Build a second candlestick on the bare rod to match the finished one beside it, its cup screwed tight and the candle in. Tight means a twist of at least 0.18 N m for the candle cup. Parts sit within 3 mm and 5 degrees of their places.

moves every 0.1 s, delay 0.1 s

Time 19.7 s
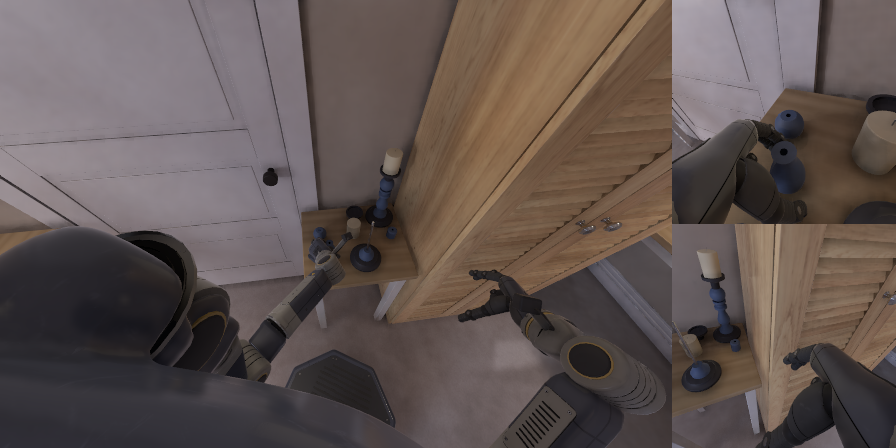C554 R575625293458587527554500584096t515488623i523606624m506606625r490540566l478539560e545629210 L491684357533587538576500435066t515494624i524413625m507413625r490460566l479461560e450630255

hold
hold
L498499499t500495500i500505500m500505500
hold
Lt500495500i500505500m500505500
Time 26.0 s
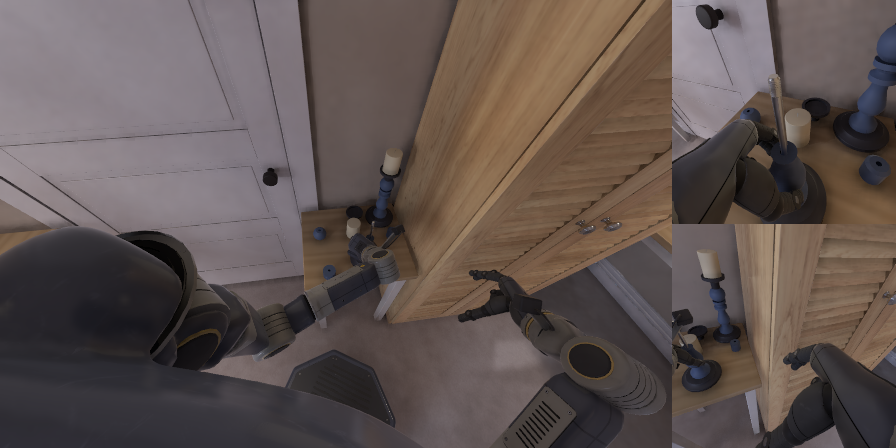C554 R575625293458587527554500584096t515488623i523606624m506606625r490540566l478539560e545629209 L525667351534586538576499435039t516482624i524428625m506427625r490457556l478458550e461629274

Lt500487498i499507499m499507499
Lt500496500i500502500m500502500
Lt500501500i500499500m500499500
Lt500502500i500498500m500498500
Lt500503500i500497500m500497500
Lt500504500i500496500m500496500
Lt499510500i499488500m500489500r500500503l500502503
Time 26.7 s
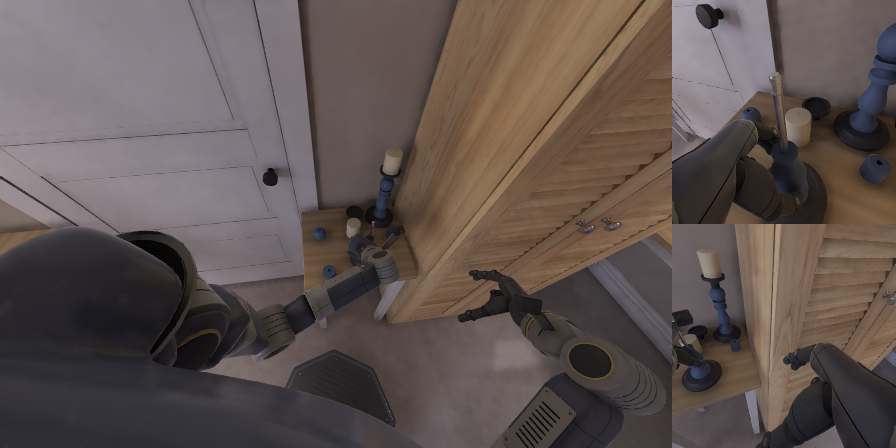C554 R575625293458587527554500584096t515488623i523606624m506606625r490540566l478539560e545629209 L525667351534586538576499435045t516484624i525425626m506424625r490457556l478458550e461629274

Lt499508500r500501503l500501503
Lt499505500r500502507l500501504
Lr500501504l500501502
L498500499l501502504
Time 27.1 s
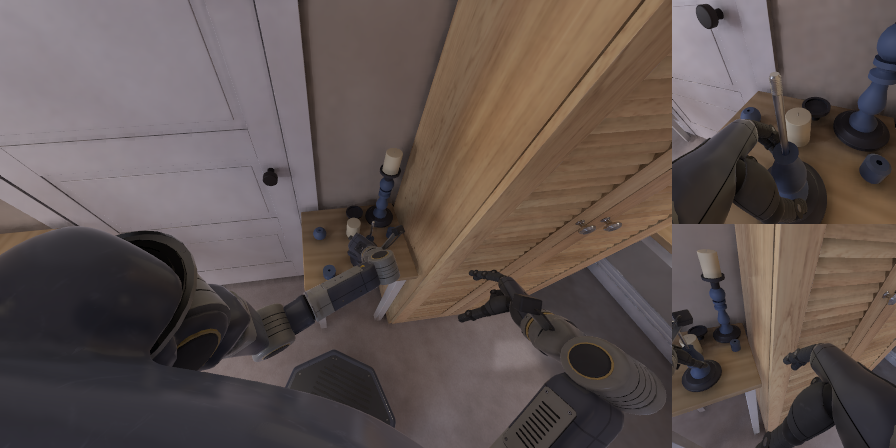C554 R575625293458587527554500584096t515488623i523606624m506606625r490540566l478539560e545629210 L525667351534586538576499435064t515493625i524414626m506414625r490459559l478459554e461629274

L492500493498503502500r500500502
L484501486495506505500l501501503
L475502483493509508500r500500502
L470502483492511509500r500500502l500500502
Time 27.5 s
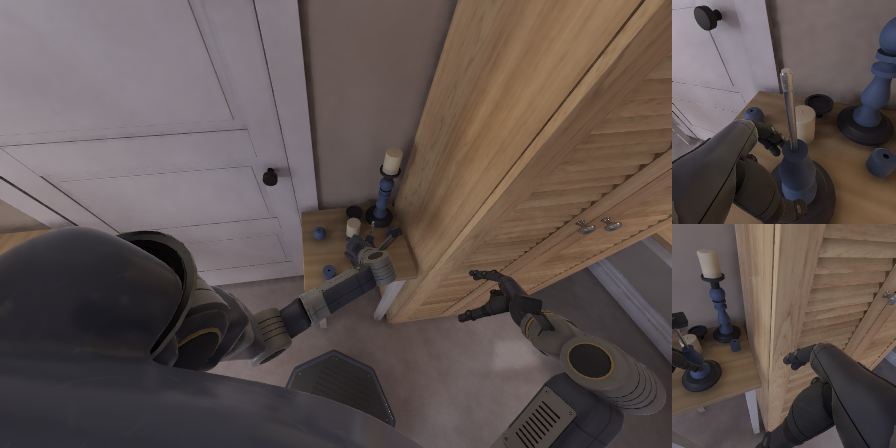C554 R575625293458587527554500584096t515488623i523606624m506606625r490540566l478539560e545629209 L522668348532589533573499431065t515493625i524413626m506414625r490459563l479461558e459629271

L468503484491511510500
L468503485491511511500r500500502
L470503487492511512500r500501501
L472504489493511512500
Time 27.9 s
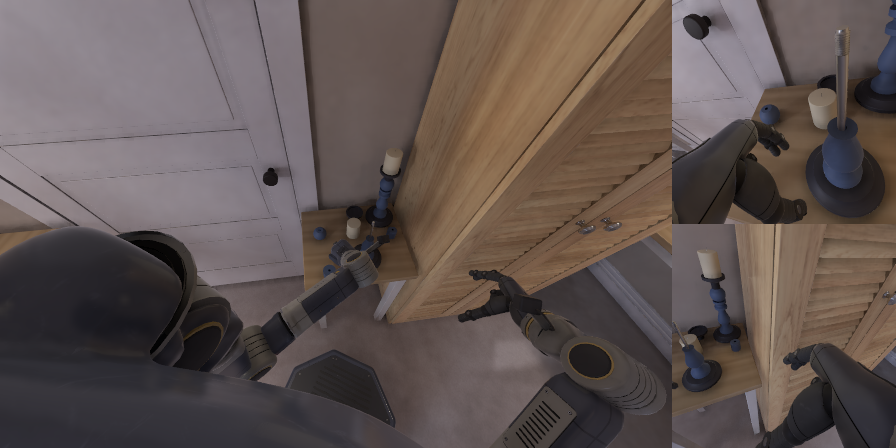C554 R575625293458587527554500584096t515488623i523606624m506606625r490540566l478539560e545629210 L508669340523596516561499420065t515493625i524413626m506414625r490459565l478461559e452630261

L472504491493510512500
L474504492494510511500
L479504494495509509500
L485503496497506507500
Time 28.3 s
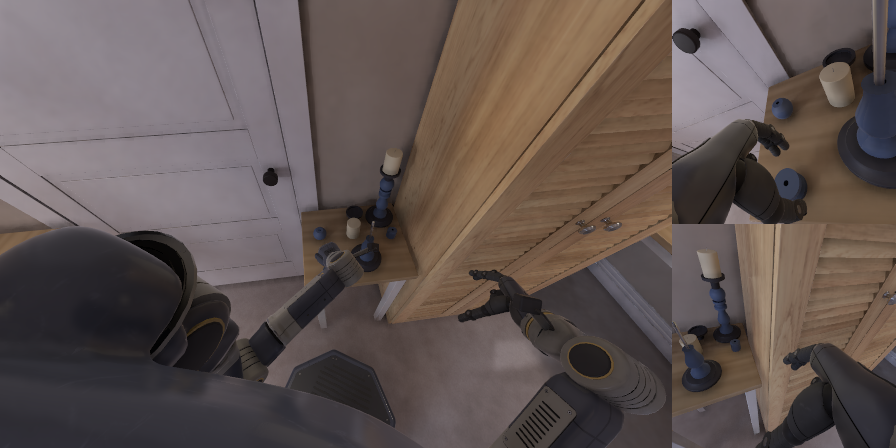C554 R575625293458587527554500584096t515488623i523606624m506606625r490540566l478539560e545629210 L497671336509600505549500413065t515493625i524413626m506414625r490460566l478461559e449629255

L492502498498503504500
hold
hold
hold
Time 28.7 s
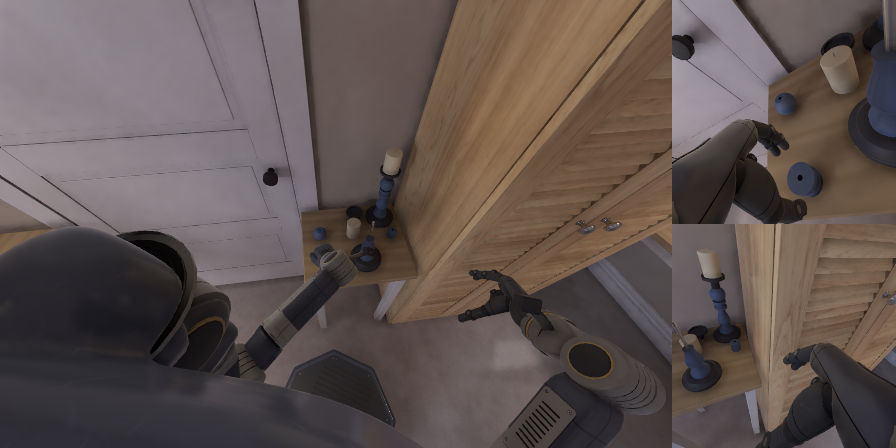C554 R575625293458587527554500584096t515488623i523606624m506606625r490540566l478539560e545629210 L492672335500600500542499409065t515493625i524413626m506414625r490460566l478461559e448629253

L499509500
L499518500
L500522499501500500500
L501522499
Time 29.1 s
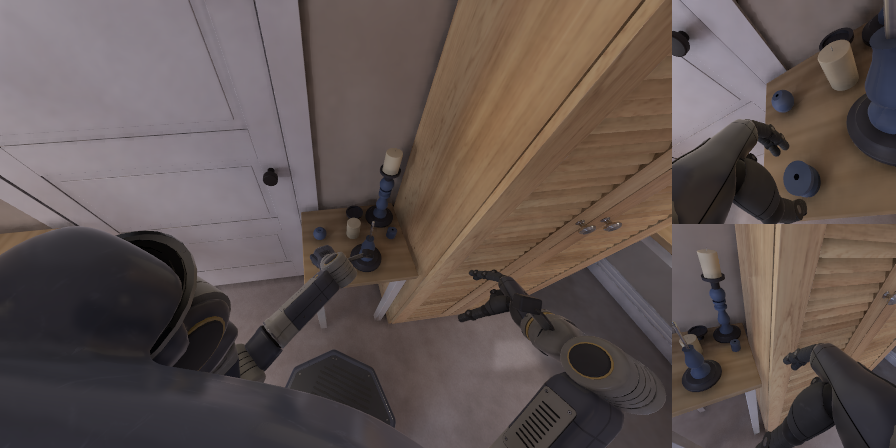C554 R575625293458587527554500584096t515488623i523606624m506606625r490540566l478539560e545629210 L491676335500600500542499409065t515493625i524413626m506414625r490460566l478461559e448629253

L500518499
L500512500
L500506500500500500500
hold
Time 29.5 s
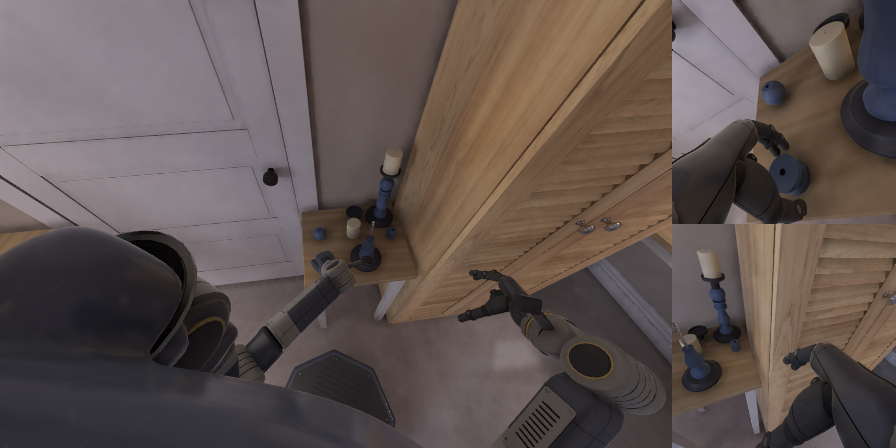C554 R575625293458587527554500584096t515488623i523606624m506606625r490540566l478539560e545629210 L492684335500600500542500409065t515493625i524413626m506414625r490460566l478461559e448629253

hold
hold
Lt500496500i500504500m500505500
hold
Lt500496500i500504500m500505500
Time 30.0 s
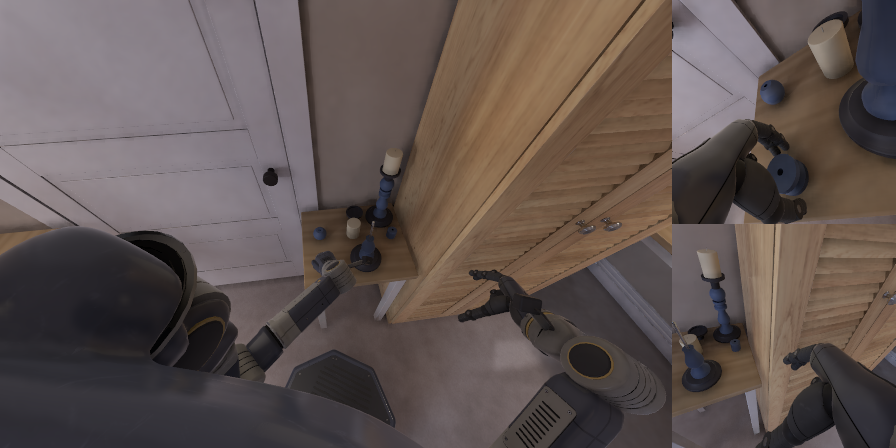C554 R575625293458587527554500584096t515488623i523606624m506606625r490540566l478539560e545629210 L492685335500600500541500409061t515491625i524415626m506416626r490460566l478461559e448629253

Lt500496500i500504500m500505500
Lt500496500i500505500m500505500
Lt500496500i500505500m500505500
Lt500496500i500505500m500505500
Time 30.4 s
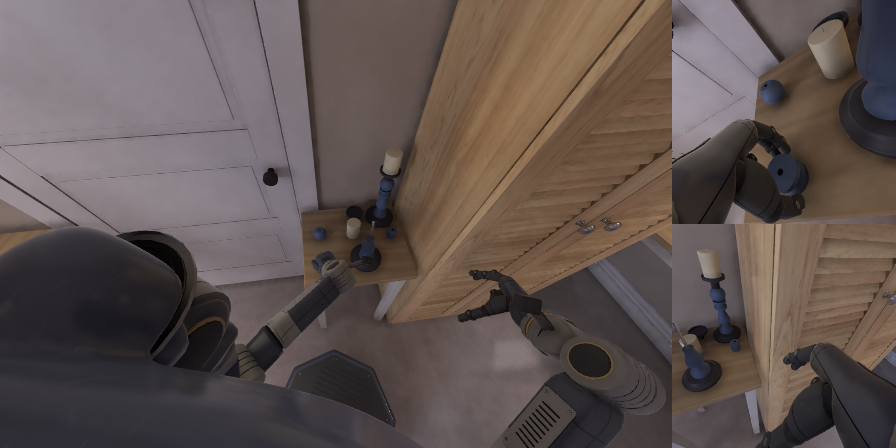C554 R575625293458587527554500584096t515488623i523606624m506606625r490540566l478539560e545629210 L492685335500600500541500409050t515487625i524421626m506422626r490460566l478461559e448629253

Lt500496500i500506500m500505500
Lt500496500i500506500m500505500
Lt500496500i500506500m500505500
Lt500496500i500506500m500505500
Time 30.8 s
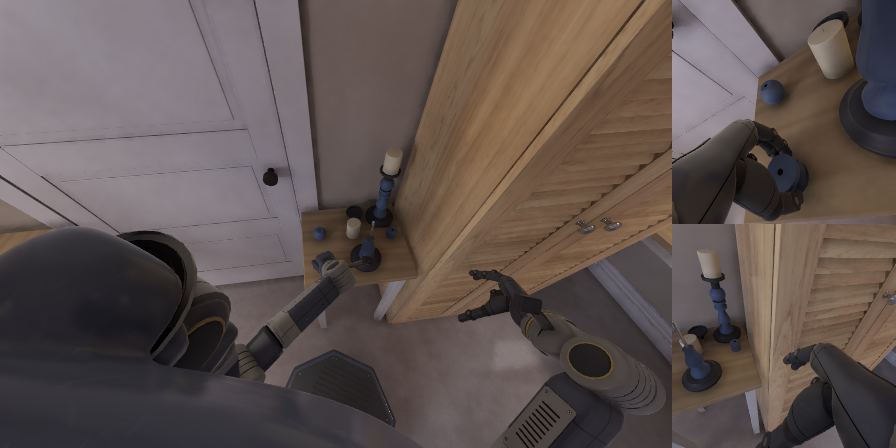C554 R575625293458587527554500584096t515488623i523606624m506606625r490540566l478539560e545629210 L492685335500600500541500409039t515482625i524428626m506429626r490460566l478461559e448629253

Lt500495500i500506500m500506500
Lt499500500i500506500m500500499
Li500507499
Lt500494499i500503499m500504499
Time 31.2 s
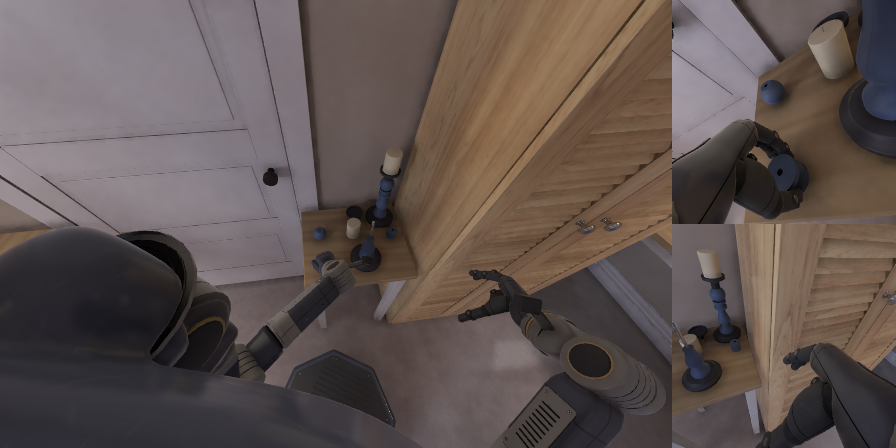C554 R575625293458587527554500584096t515488623i523606624m506606625r490540566l478539560e545629210 L492685335500600500541500409033t515481625i524434626m506431626r490460566l478461559e448629253

Lt501486498i499503499m500507499r500499498l500499498
Lt502486498r500500497l501500497
Lt502487498i499504499m500507498r500500497l501499497
Lt502487497i499505498m500508497r500500497l501499498
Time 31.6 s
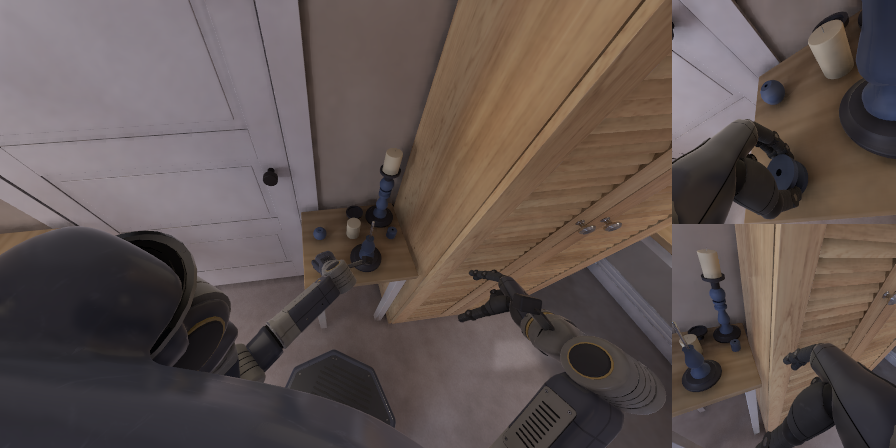C554 R575625293458587527554500584096t515488623i523606624m506606625r490540566l478539560e545629210 L492685335500600500541500409030t515479625i524435626m506431626r490460564l479461557e448629253

L500496499i499506498r500500497l501500498
L500489499t501487497m500509497r500500497l500500498
R499499499 L503478499500502500500r500500497l500500498
L507464500500504500500t500487498r500500497l500500498
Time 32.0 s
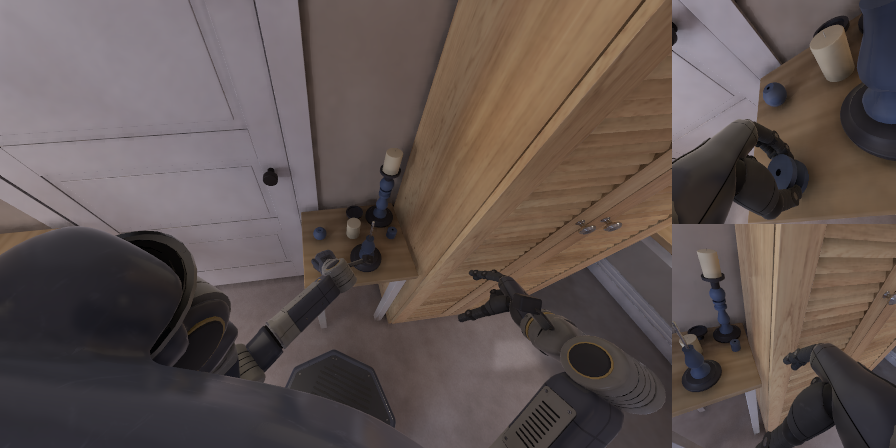C554 R575625293458587527554500584096t515488623i523606624m506606625r490540566l478539560e545629210 L492683335500600500541500409029t516477624i524435625m506433625r490460561l479460555e448629253

L512454503500506500500t500486497l500499498
L516450506500507500500i499507498r500499498l500499498
L519450507500508500500t501484496m499509497
L521452508500508500500i499508498l500499499
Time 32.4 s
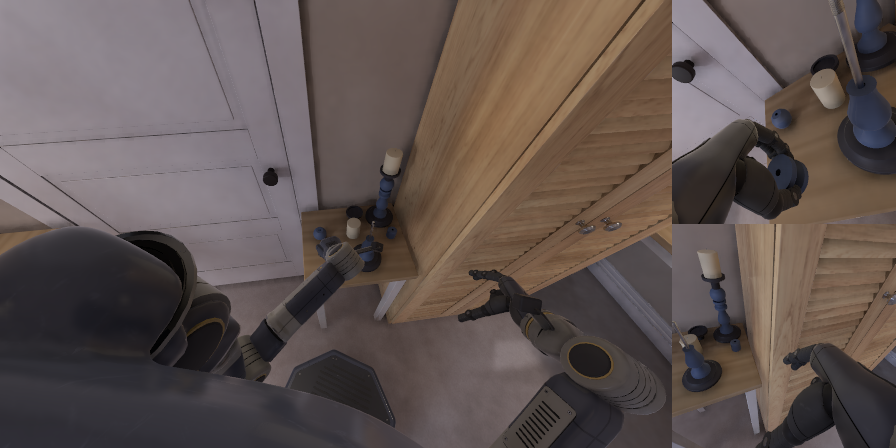C554 R575625293458587527554500584096t515488623i523606624m506606625r490540566l478539560e545629210 L497664337500600501534500406028t515477624i524435625m506433625r491460558l479459552e450630257

L521453509500507500500r499499499
L522454509500506500500
L524455510500506500500r499499499
L528456511500505500500
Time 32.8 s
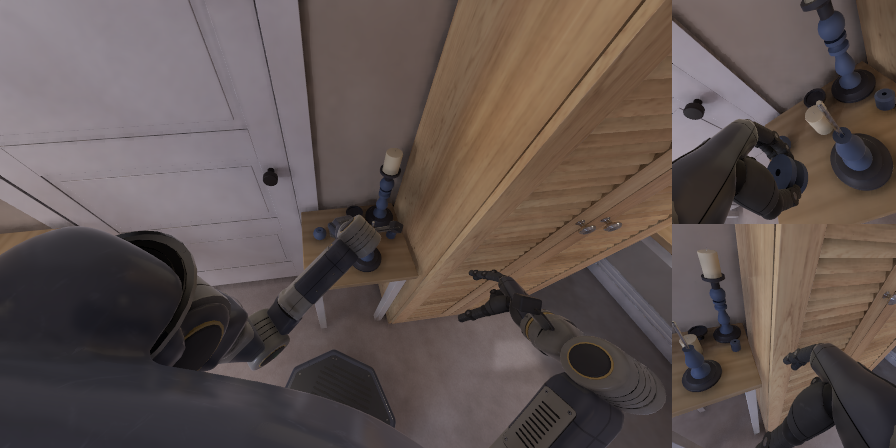C554 R575625293458587527554500584096t515488623i523606624m506606625r490540566l478539560e545629210 L508641341500600501523501403028t515477624i524436625m506433625r490458557l478458551e458629271

L530458513500504500500
L530462515e530480542
L529473515499502500500e526480533
L526489515e520485520
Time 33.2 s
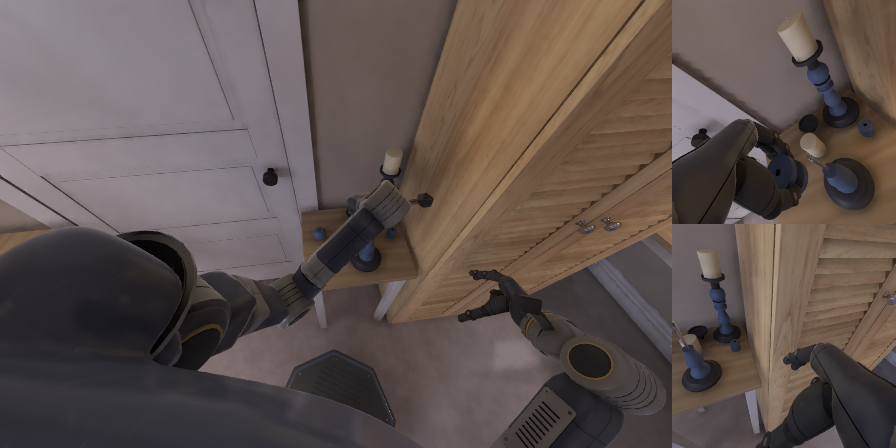C554 R575625293458587527554500584096t515488623i523606624m506606625r490540566l478539560e545629209 L521624348500600501518501402028t515477624i524436625m506433625r490458556l478458551e471623289

L518500511e511492509
L507505506501500499500
L500504502
hold
